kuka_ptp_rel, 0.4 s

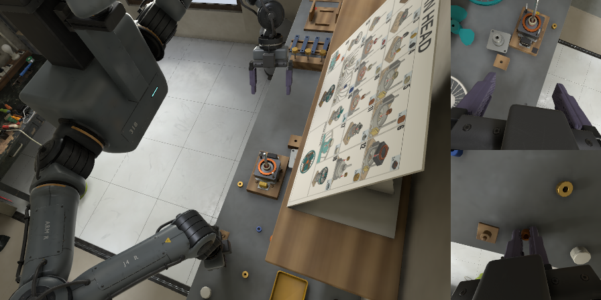R joints 109 55 -128 121 -66 -2 122, 392 -292 19, 0 0 -100, 50 -86 0, 15. L joints 128 65 -117 127 -57 25 80, 412 190 216, 9 -49 -87, -98 -17 0, 94. Torso joints 456. Base. Camera 631 -364 907, -34 40 -85, 91 36 -20

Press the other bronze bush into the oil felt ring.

R: PTP_REL {A1 2.84, A2 -2.14, A3 3.49, A4 1.60, A5 -3.42, A6 4.01, A7 4.18}
R: GRIP(0.0)
L: PTP_REL {A1 0.05, A2 0.03, A3 -0.02, A4 -0.08, A5 -0.10, A6 0.06, A7 -0.13}
